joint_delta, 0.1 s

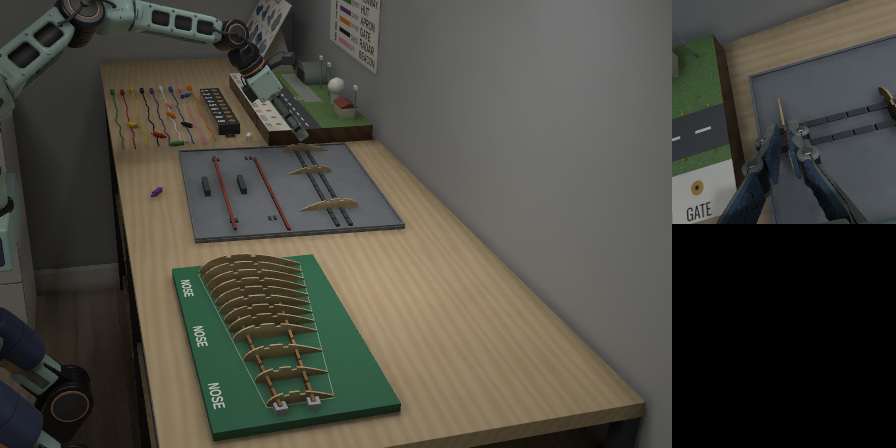R joints -56 65 -48 56 28 43 29, 722 377 911, 57 -3 -82, -6 -100 0, 11. Torso joints 305. Base. Camera 250 -1455 1537, 27 87 -42, 96 -28 3

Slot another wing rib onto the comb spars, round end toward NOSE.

R506501510501504495492500
